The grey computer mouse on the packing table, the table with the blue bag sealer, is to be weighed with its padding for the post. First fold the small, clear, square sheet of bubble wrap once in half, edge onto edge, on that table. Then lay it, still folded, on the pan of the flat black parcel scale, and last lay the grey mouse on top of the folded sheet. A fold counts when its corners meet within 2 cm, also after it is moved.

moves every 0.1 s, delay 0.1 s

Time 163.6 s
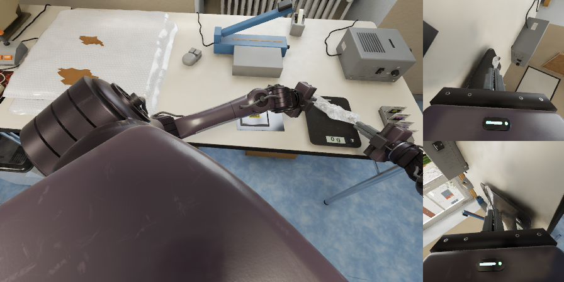C561 R624642349471538588472585455002e604578228 L594644376577549542532414540002e468613318

L498498498
hold
hold
hold
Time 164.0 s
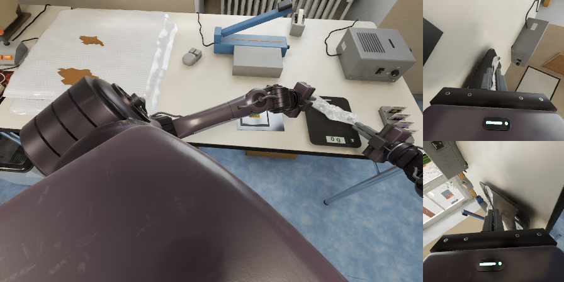C561 R623642349471538588472585455002e604578228 L594643376577549542532414540022e468613318

hold
R499498498
hold
L499499499
L495499498
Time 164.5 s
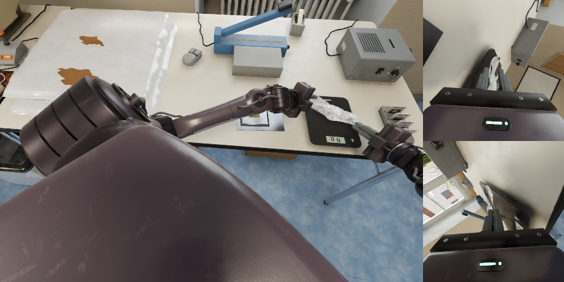C561 R623642349471538588472585455002e604578227 L594643376577549542532414540022e467613318

L490498496
L486497495
L483497494
L482497494
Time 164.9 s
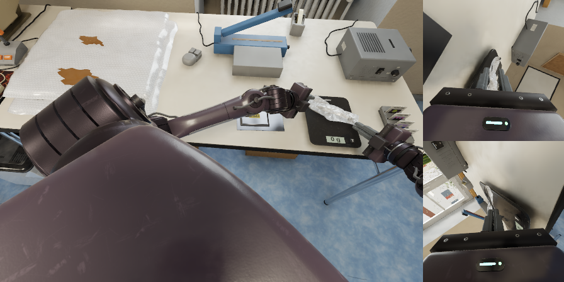C561 R623642349471538588472585455002e604578227 L589643375577549542532414540022e461613317

L481496496
R499499499 L482496496
L482495496
L483492496
